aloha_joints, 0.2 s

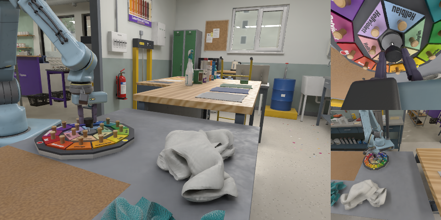R joints 44 25 26 118 -29 48 -147, 455 -166 71, 0 0 -100, 79 62 0, 30. Torso joints 439. Base. Camera 734 -825 268, -2 97 -23, 100 3 3
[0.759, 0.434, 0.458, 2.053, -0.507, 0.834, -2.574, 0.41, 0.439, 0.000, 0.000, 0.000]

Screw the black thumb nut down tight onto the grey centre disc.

[0.757, 0.439, 0.455, 2.056, -0.508, 0.825, -2.568, 0.31, 0.439, 0.000, 0.000, 0.000]
